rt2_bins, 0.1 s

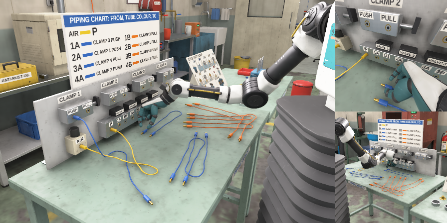R 586 -391 36, 24 44 -86, 88 -48 0, 13, tips 15 27 124, 15 67 125, 7 44 74, -10 40 66, -21 39 60. Base. Camera 486 638 528, 0 -92 -38, -100 0 1

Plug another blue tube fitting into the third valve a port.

0 128 128 125 128 128 128 220 128 128 128 128 128 128 128 128 128 128 128 128 128 128 128 128 128 128
